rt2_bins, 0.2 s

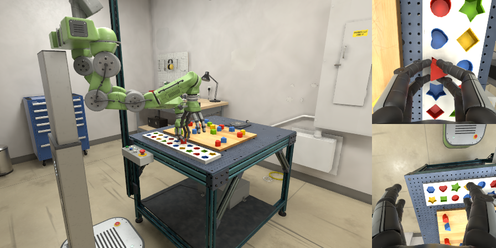R 451 -365 211, 0 0 -100, 0 100 0, 126, tips 18 -74 147, 18 74 147, -18 74 147, -18 -74 147. L 583 -112 49, 2 -20 -98, -100 -9 0, 8, tips 19 11 145, 18 -12 146, -18 -12 146, -18 12 146. Base. Camera -256 -1219 523, 59 76 -25, 79 -62 -1

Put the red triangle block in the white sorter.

0 128 128 128 128 128 128 0 128 128 128 128 128 128 128 128 128 128 128 128 128 128 126 128 128 128 255 128 128 128 128 129 128 128 129 128 128 128 128 128 128 128
